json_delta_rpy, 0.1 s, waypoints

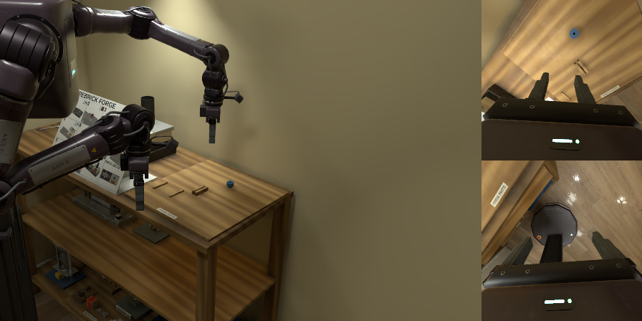R 290 -110 187, 0 0 -100, 0 -100 0, 110. L 543 276 191, 0 1 -100, -16 -99 -1, 46. Base. Camera 295 -1190 776, 22 89 -41, 98 -21 6

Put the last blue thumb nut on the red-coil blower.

{"right": {"position": {"x": -1.1, "y": 1.2, "z": 0.5}, "rotation": {"roll": -0.2, "pitch": -0.2, "yaw": 0.0}}, "left": {"position": {"x": -1.2, "y": 1.2, "z": 0.3}, "rotation": {"roll": -0.1, "pitch": -0.2, "yaw": -0.5}}, "base": {"forward": 11.7, "left": -14.4, "turn_left": 0.0}}
